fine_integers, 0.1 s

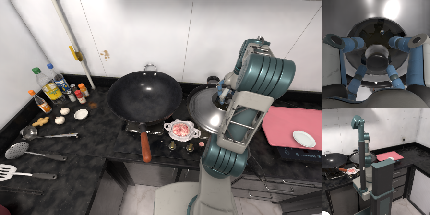R 573 -172 219, 0 0 -100, 76 65 0, 73, tips 0 -46 157, 47 0 157, 0 46 157, -45 0 157. Base. Head 2 49. Camera 18 165 757, 66 2 -75, 3 -100 0
57284,-17235,21930,-13139,-28535,-4,7261,0,-4578,15718,4701,0,15731,0,4582,15747,-4540,0,15689,0,0,0,302,8488

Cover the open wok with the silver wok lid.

57288,-17233,22021,-13134,-28530,-5,7467,0,-4669,15736,4712,0,15765,0,4694,15768,-4650,0,15681,-3,0,2,321,8484
